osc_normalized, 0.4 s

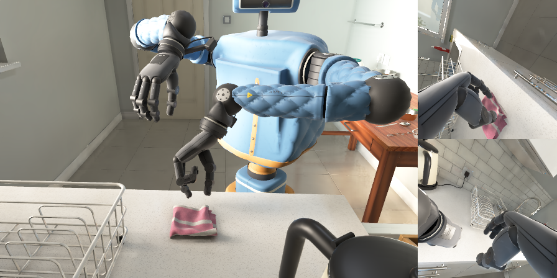R 554 100 1119, 10 6 -99, 95 30 12, 45, tips 17 16 124, 26 77 125, 6 78 125, -15 78 121. L 552 219 959, 22 45 -87, -69 70 19, 16, tips 17 -24 124, 26 -69 125, 6 -44 75, -13 -40 66. Camera 889 635 1346, -60 -67 -43, -74 67 -1

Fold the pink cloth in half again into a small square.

[0.000, -0.003, 0.000, 0.000, 0.000, 0.000, 0.07, 0.000, 0.000, 0.000, 0.000, 0.000, 0.000, 0.000, 0.000, 0.000, 0.000, 0.000, 0.000, 0.035, -0.018, -0.087, 0.137, 0.003, 0.052, 0.63, 0.000, 0.000, 0.000, 0.000, 0.000, 0.000, 0.000, 0.000, 0.000, 0.000, 0.000, 0.000]
